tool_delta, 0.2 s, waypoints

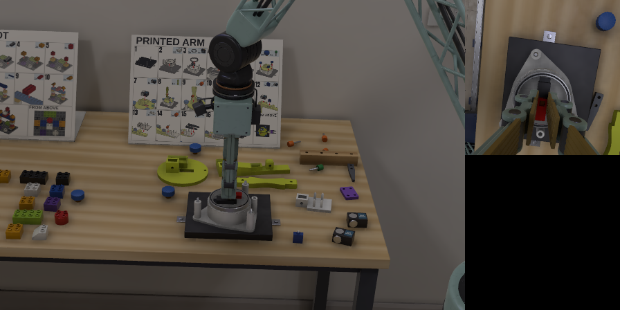R 25 917 1524, -1 100 1, 1 -1 100, 14. Base. Camera 1813, 2 48 88, 100 -4 0

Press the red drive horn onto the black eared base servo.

R500500506500500500486
